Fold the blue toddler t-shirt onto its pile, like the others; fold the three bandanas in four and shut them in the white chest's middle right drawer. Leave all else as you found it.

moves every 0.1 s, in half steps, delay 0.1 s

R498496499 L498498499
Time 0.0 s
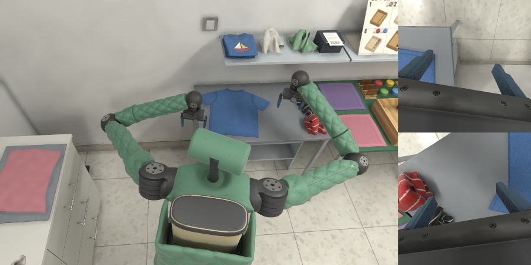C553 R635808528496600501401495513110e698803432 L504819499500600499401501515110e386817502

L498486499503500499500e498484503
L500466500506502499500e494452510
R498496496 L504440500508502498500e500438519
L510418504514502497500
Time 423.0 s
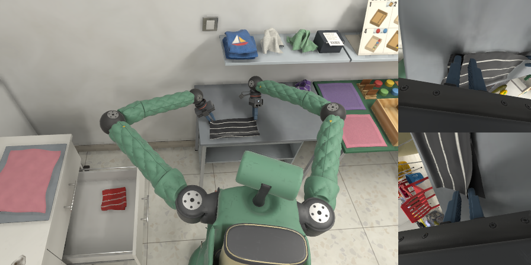C553 R594844537504579439487561578015e670765478 L524846535549587492586452518015e404768463

R499498506512500500500 L495498497502500508500
R499498509518500502500 L490498496502502513500
R500498512522500502500 L486498496503502518500e522482518
R499498516525500501500 L486498496504502521500e523478519
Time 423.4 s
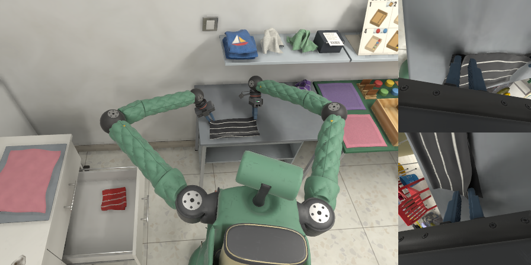C553 R593844538504583445487555582015e671763478 L523846535545589493589457517015e405766463

R498498515525500501500 L486498496503502518500e523482519
R498500518524500503500 L482500496503502518500e519480514
R497498520524500503500 L480498495502502520500e518482513
R499498521525500501500 L482496496502502520500
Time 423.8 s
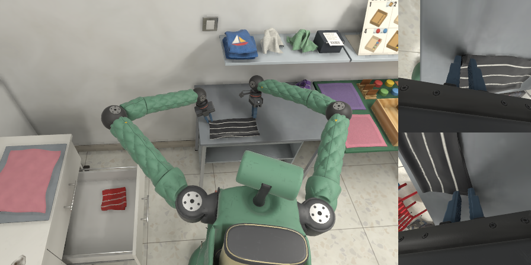C553 R593845542503592461486539591015e674760476 L519846535532595494594469515015e407760465

R499496516525500501505 L483496497502500520505
R501496510520502503500 L487494499502500515500
R501492506515504502500 L494490499502502513503
R501484503513506501500 L495484497499502509500
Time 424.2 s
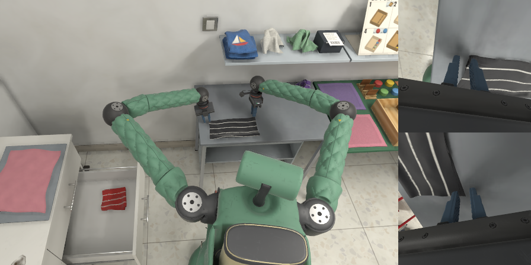C553 R592845546502597477486523596020e678757474 L515844535519598496597482514020e409756466

R501478503513506498500 L497476498500500507500
R502472504510506499500 L496470500501500506500
R502468501510506499500 L497468498500500504500
R502470501509506501500e497486498 L499472497499500506500e514490511
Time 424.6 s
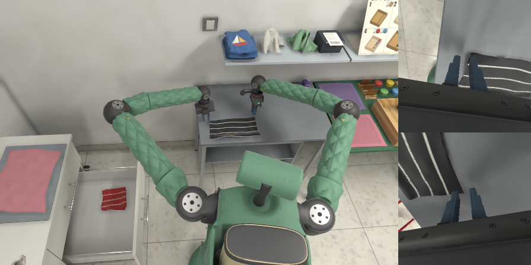C553 R592841547502599486490514599020e680753472 L514840535513599496598487513018e410753466

R501478498506504501500 L501478498e517486510
R501488498503502499500 L501486498499500502505e513496510
hold
hold
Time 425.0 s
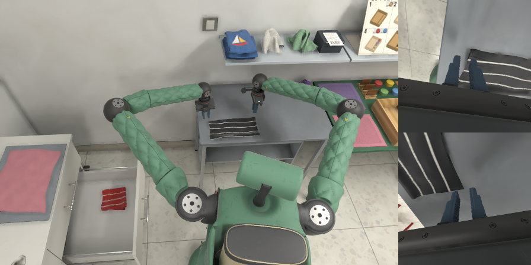C553 R592837548501600491494510599020e681749470 L513836535511599495599490513018e411750466

L501498498502500501497
R502496497
hold
hold
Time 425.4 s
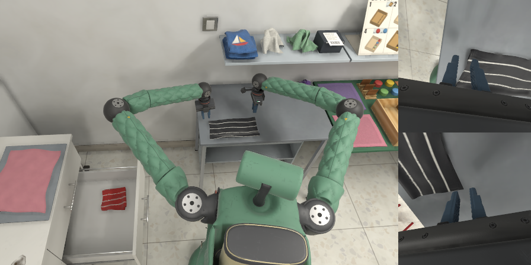C553 R592837548502600490494510599020e681749470 L513836535510599495599490513020e411750466

hold
R503494488502508501504 L507494500
R505490477504516500500 L513488501499502502504
R509484466506524501500 L523482500498502503500
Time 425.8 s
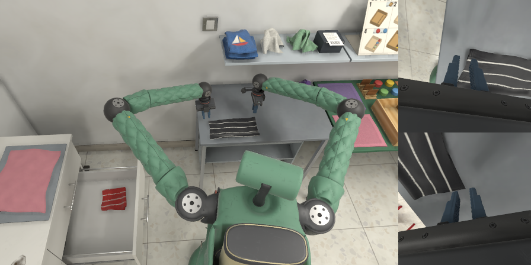C553 R593836546501600491498509600022e682749470 L514836535510599495599490513020e412750466

R512484458506530501500 L529480502497500505504
R511484455506534501500 L534482502497500505500
R508484456506534501504 L536486503497502505500e546492533
R507486458509532501500 L538488503498502503500e548490532
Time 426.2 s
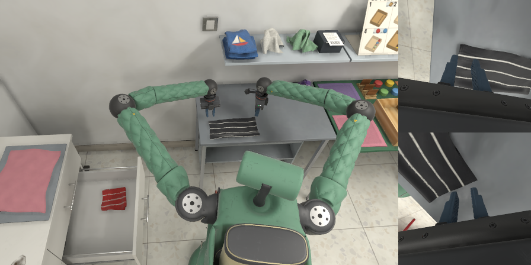C553 R594833538499600496520504598028e689745464 L521832536507600493599494512026e417748470

R509488459509532501503 L541486502498502503504
R508490460506534501500 L545488504497502505500
R509492463506534501500e514486485 L549490504497502505503
R507494466506534501500 L549494504497500505500
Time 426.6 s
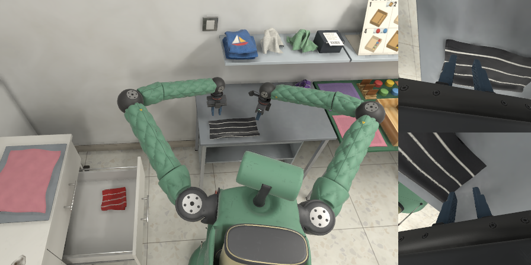C553 R596832530498600503544498590031e696740458 L530830537503599490599498511033e426745476

R503494469506532501504 L549494504498500503500
R502496471506532501500 L549496504498502503500e559502534
R499498471505534503500 L552498504498502503500e563500534
R499500471504534505500 L556498504498500503500e568502535
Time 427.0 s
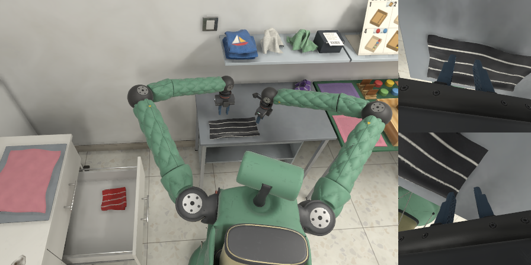C553 R596831523499600508565495576035e699736454 L540830538500599488600501510033e437744482

R498500473502532504500 L558502505498500503503
R497502475502534504500 L565504505
R498506477501534506503 L565506505499500502504e572514532
R498510477501534506500 L568508504499500502500e579512532
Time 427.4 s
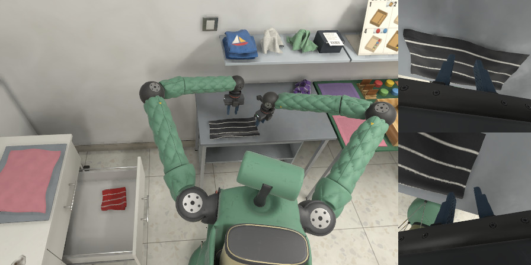C553 R596832518498599511582496557035e701734451 L554831540498599487600503509037e449744488

R496510476501534506500 L572510505499502502500e583516533
R498512477504532505500 L576512507499502502500
R496514479504532505500 L578514506499500502500
R497518482501534506500e497506505 L583516506498500503505e595530528
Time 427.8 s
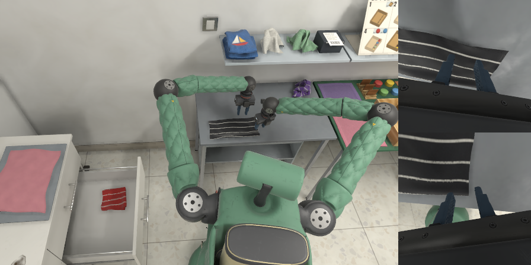C553 R595835514497599513594499534038e703733450 L570834541496599485599505509037e465745493

R498518485501532506505 L578518506499500502503e596524524
R498512487502526504500 L565514505501500503500e578526518
R497508489501518503500 L546508502e555528513
R494504494500510500497 L523502500e534522509
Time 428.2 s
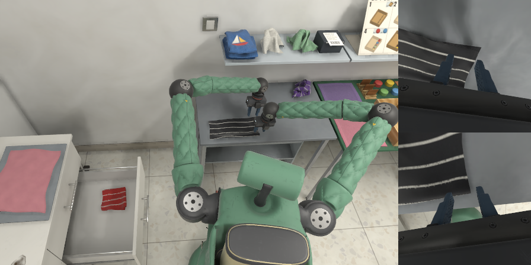C553 R595839512496599515599502512043e703733449 L586837543493598484599508509040e483748497

R497500498 Le517516506
R498496499500500500500 L498498499
hold
hold
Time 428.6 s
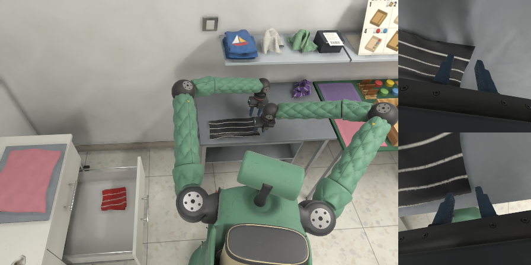C553 R595840511496599515600502510040e703733450 L588838543494599484599508509040e486749498

L498496499
hold
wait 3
R497496498
R494496499 L496496500
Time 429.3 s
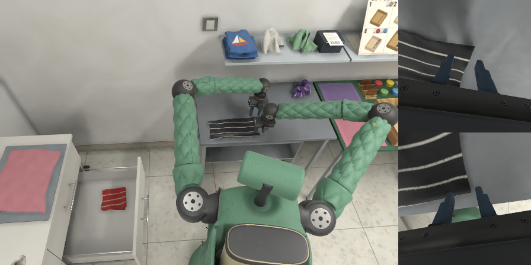C553 R595840511496599515599502510040e703733449 L588838543494599484599508509040e486749498

hold
hold
hold
R498502499 L499502497500502500500
R497508498503500499500 L498508496
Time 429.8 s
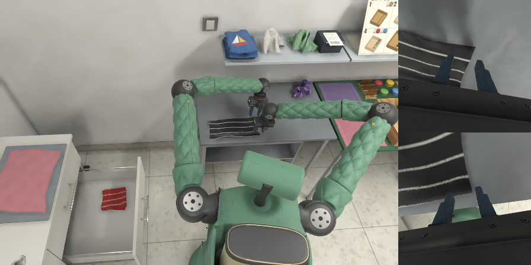C553 R595840511496599515599502510040e702733450 L588838543494599484599508509040e485749498

R497514498 L496514495
R497518498503502499500 L496516495503502499500
R497518498504502500500 L499518494e511518505
R497518498 L499518494e516516505
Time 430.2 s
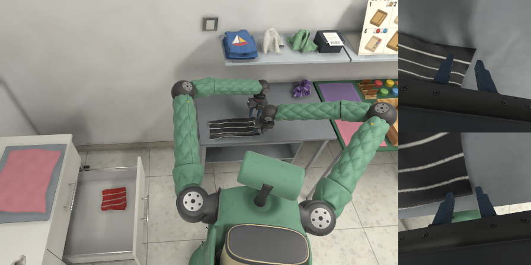C553 R594843511497599516600502509040e702734451 L588841543493599485599508507040e485751498

R497516498 L499514494502502501500
R497512498503502499500 L498510496
hold
hold
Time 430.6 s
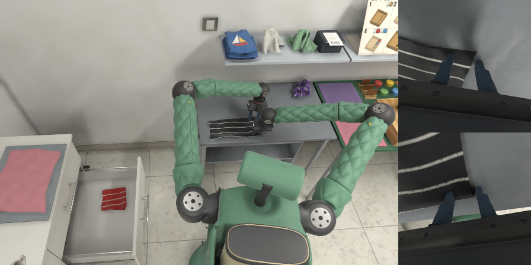C553 R594847511496598519600502508040e701736452 L588845542493599486599508506040e486752498

hold
hold
L499498497
R498500499 L499500497
hold
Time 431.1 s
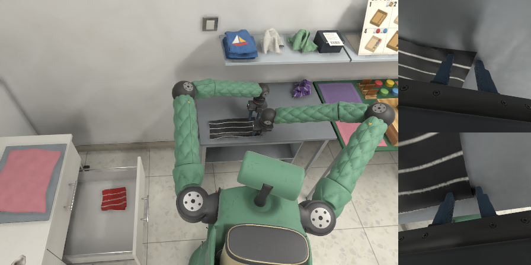C553 R594847511497598519600502508040e701736452 L588845542493599486599508506040e486752498

R498502499 L497502498
R498502499500500500495 L497502498501500498495
R496500500 L495502497
R494500499500500500490 L492502498500500500490
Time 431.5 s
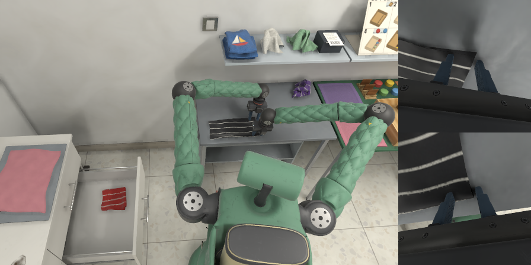C553 R594847511497598519600502508040e701736452 L588846542494599487600507506040e486752498

R491500499 L492502498
R491500499500500500494 L489502498499500502493
R491500499 L488502497
R489500498499500502493 L487500499499500502493
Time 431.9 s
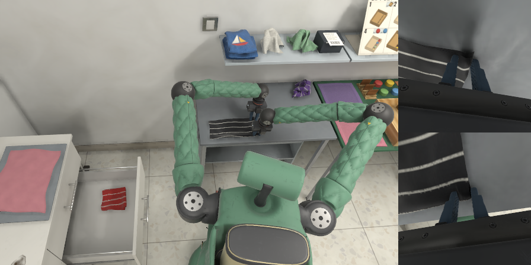C553 R593848511497598519600501508024e700736453 L587846542494599487600507506025e485753498

R488500497 L487500499
R489500498502500501493 L489500498500500500494
R489500498 L489502498
R490500496500498500495 L490500496500500500496
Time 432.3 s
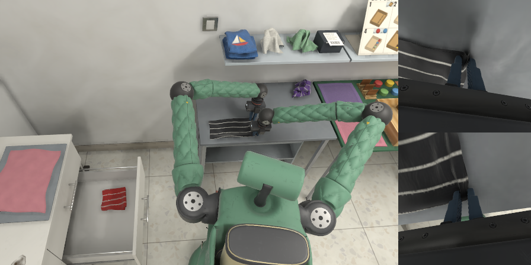C553 R591848511497598519600502508013e699736454 L585846541494599486600507506012e483753498

R492500498 L492500498
R492500498500500500495 L492500498500500500495
R494500499502500501495 L492500498
R494500499500500500495
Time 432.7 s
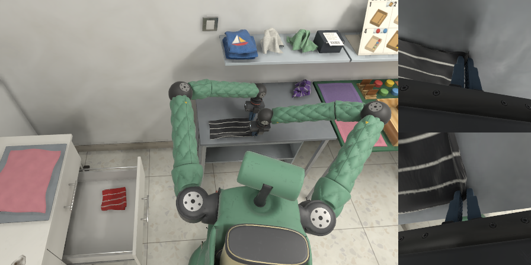C553 R590848511497598519600502509010e698736455 L584846541494599486600507506004e482753498

R497500498500500500495
R498500499500500500495
hold
hold
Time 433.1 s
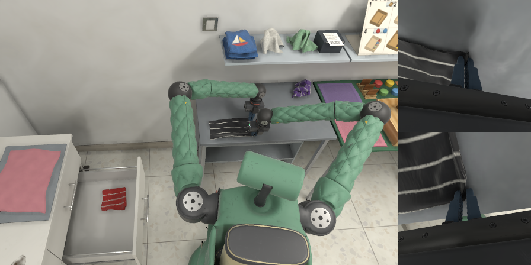C553 R589848511496598519600502509009e698737455 L583846541494599486600507506004e481753498

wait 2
R498494499 L497496498
R498486499 L497488498
R498478499 L498476499
R498470499 L499468497
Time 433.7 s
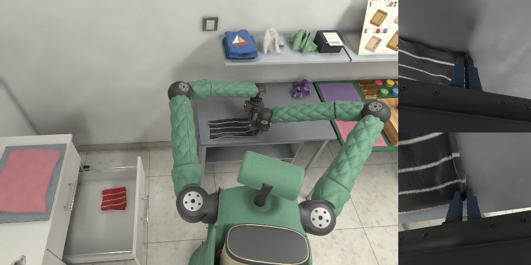C553 R589846511497598519600502509009e698736455 L583845541493599486600507506004e481752498

R497466498 L497468498
R493468496 L492468498e503494499
R489472495 L487470499
R485472498 L485472498
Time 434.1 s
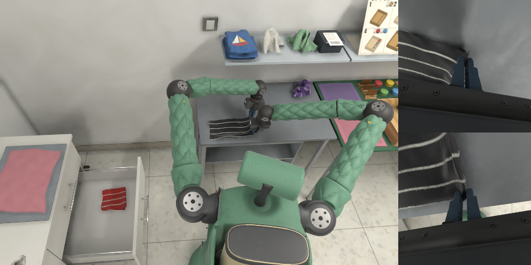C553 R589840511496598519600502509009e699734453 L582838541494599486600507506004e480749497

R485476498 L485478498
R487482499 L489482498
R492490498 L494490499
L497494498
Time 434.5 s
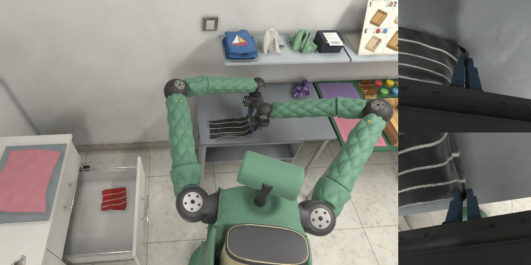C553 R586836511497598519600502509009e697731453 L580834541494599486600507506004e477747496

hold
hold
R490488494501500498500e486496508 L489488495501498498500
R480476490502500497500e478486510 L477476491
R467462485503498495500e468480513 L465460485503498495500
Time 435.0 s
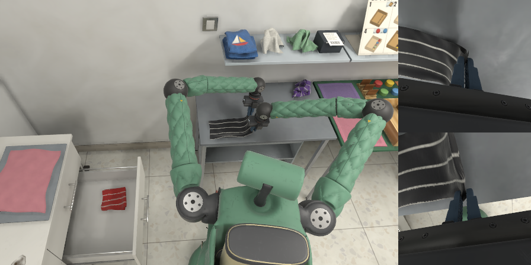C553 R585835510497598519600502509009e696730453 L579834541494599486600507506004e475746496

R460454480501496494500e463476515 L459452482503496495500
R459450482501498494500e459472513 L455450482501496494500
R461448483503498495500 L457448483501496494500e450484481
R463448487503496495500 L458448484500494496500e458482481
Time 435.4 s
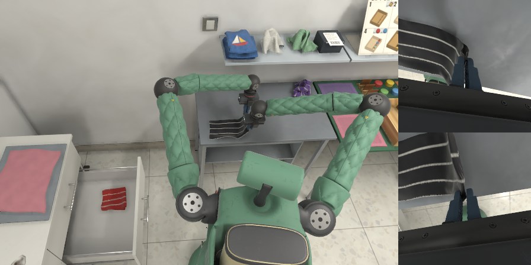C553 R578827507500598521599497510009e689723454 L571825538498599488600503509004e464741492

R463446487501492498500 L459444486501492498500
R465444488500492500500 L461444488500492500500
R468442487500492500500 L463442487500492500500
R468442487500492500500 L463444487500492500500e473482483
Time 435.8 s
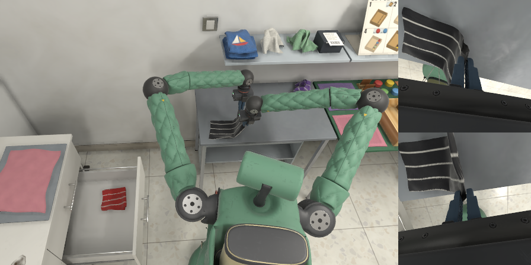C553 R570815505501598522599495514009e684716454 L562814535501599489599501514004e454736486

R471442489500492500500 L462440489500492500500e474478482
R475442491500492500500 L464442490499492502500e476484483
R475442494500490500500 L463440491499490502500e474486482
R474440496498486499500 L461438490498486499500e473484479
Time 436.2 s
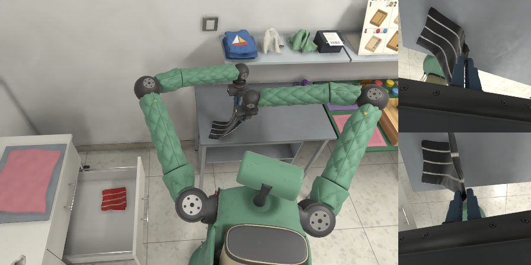C553 R564803503500598522598495521009e681711453 L554802532502599489598501520004e445730481

R475438494498482499500 L464436490498482499500
R477436495500480500500 L462436489499480502500
R482438496500482500500e492494502 L464438490499482502500e478484482
R485442498497482501500e492496502 L466442491498482499500e479484480
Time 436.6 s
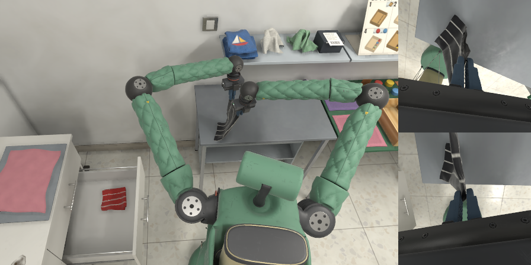C553 R558790502498598521594495533009e679708451 L545789530503599489595501532004e438725475

R488446497497482501500 L468446487498482499500
R495456497498476499500 L470454488498476499500
R500458500500472500500 L473458490498472499500
R502464504500470500500 L476464490499470502500e486488484
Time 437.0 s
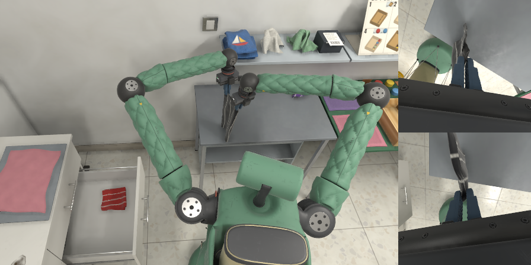C553 R555779502495598519588495547009e679706450 L537777527506599488589500546004e431721468

R503466507498470499500 L479466489499468502500e487486483
R505470510498468499500 L480470487498468499500e486490484
R504474512500468500500 L480474490498470499500e485494486
R505480510500476500500 L485480491500474500500
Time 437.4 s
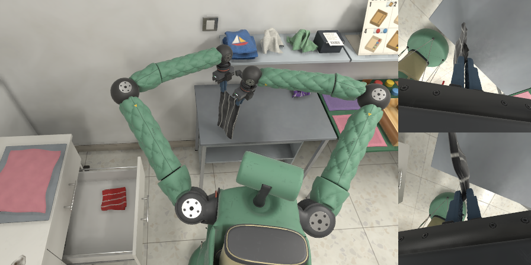C553 R555772504491598517575495566009e681709451 L532771524509599489576501565004e426717463

R506488506500482500500 L491486492500482500500
R503494502 L496492495500490500500
R503496499
hold
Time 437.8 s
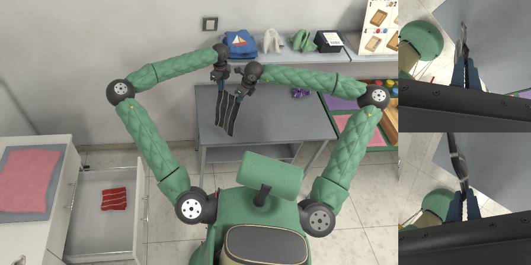C553 R556770505489598515565495576009e682711452 L530768522510599490566501576004e423716460

hold
hold
L504496498
R505496496 L507496497
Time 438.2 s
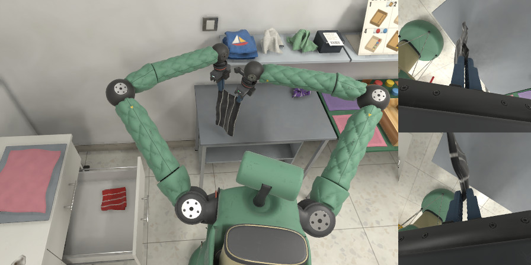C553 R556770505489598515565495576009e682711452 L530768522510599490565501576004e423716460

hold
R504498498
hold
hold
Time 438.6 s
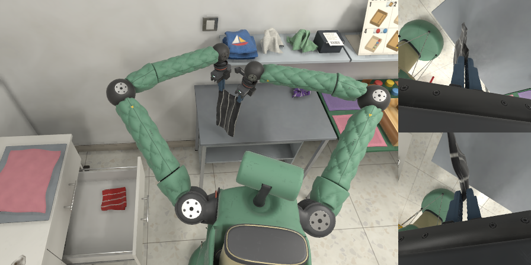C553 R556770505489598515565495576009e682711452 L530768522510599490565501576004e423716460

hold
hold
hold
hold
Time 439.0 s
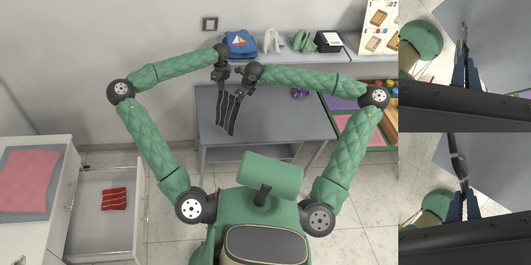C553 R556770505489598515565495576009e682711452 L530768522510599490565501576004e423716460

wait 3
B500500504
B500500510
B501500517
B501501524
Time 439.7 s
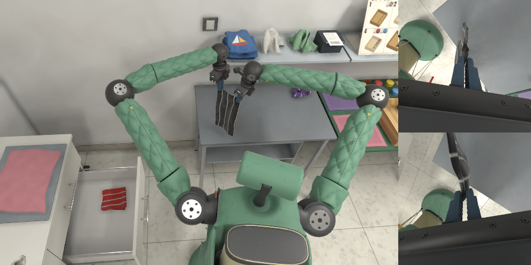C553 R554770505489598515564495577009e681711454 L528768522510599490564501576004e422716458

B501501531
B501501538
B501502545
R502496497 B502502552
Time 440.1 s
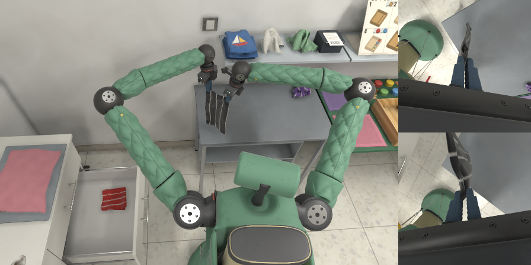C553 R539770505488598514557495582009e670711465 L511768519511599491557501582004e411716446

B502501556
B502502562
B502502566
B502502571
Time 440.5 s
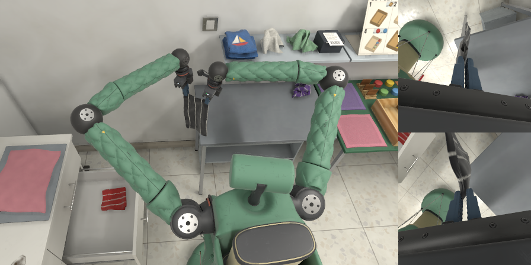C553 R511770500485598512542495591009e647711484 L481768510513599493542501591004e395716420

B502503575
B503503579
B503502582
B502502582
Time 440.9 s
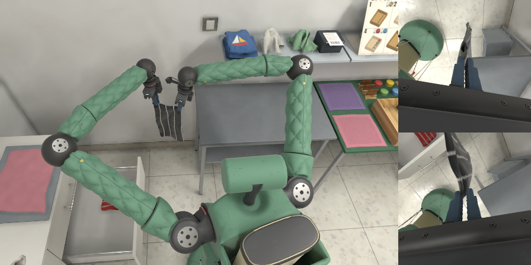C553 R476770487483598508521495598009e612711501 L445768489514599496521501598004e381716383

L506496499 B502503585
B503503585
B503503586
B502503582
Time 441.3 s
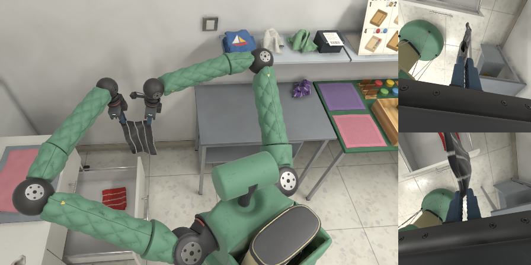C553 R441770463481598504495495600009e569711511 L411768458514599500496501600004e375716339

B502502584
B503502581
B503503577
B502503576
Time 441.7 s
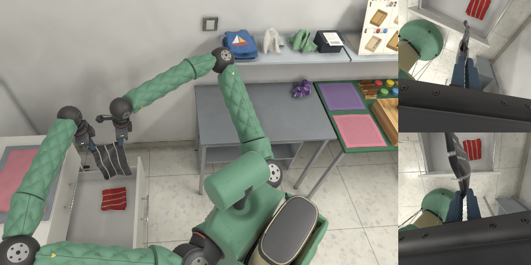C553 R414770433481598499471495596009e527711510 L386768420514599503472501596004e380716296

B502502572
B502502566
R503496502500500500500 B502502561
B502501555
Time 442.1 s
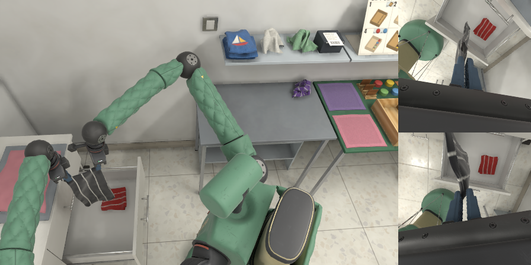C553 R397770400482598495451495587009e490711501 L372768382513599507451501587004e394716260

R503498502 B501501550
B501502544
B501501539
B501501531
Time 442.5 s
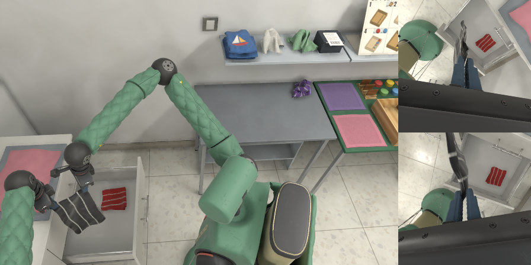C553 R389770376483598493438495579009e466711489 L368768354512599508439501579004e408716237

B501501524
B501500516
B500500509
hold
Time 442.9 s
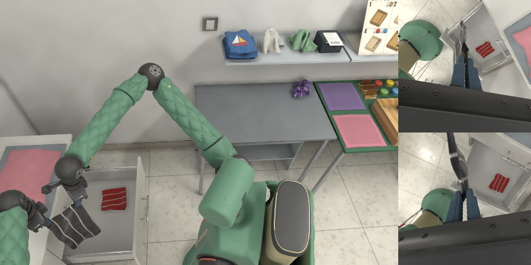C553 R387770364484598491433495574009e455711483 L367768340511599509433501574004e416716226

hold
hold
hold
hold
